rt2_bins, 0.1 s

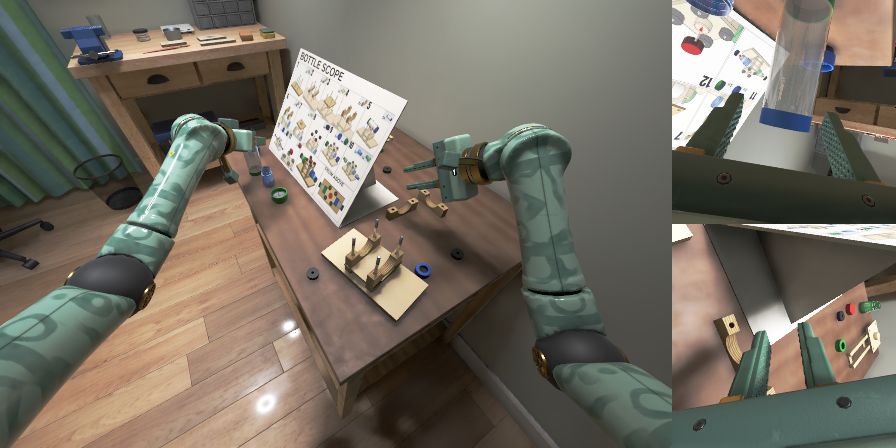R 659 -135 885, 51 61 -61, 59 26 76, 26. L 828 273 864, 86 -8 -50, 9 100 0, 68. Base. Head 3 48. Camera 215 4 1219, 67 3 -74, 5 -100 0

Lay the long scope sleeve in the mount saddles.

0 128 128 128 128 128 128 196 129 128 128 128 128 128 189 128 128 128 128 128
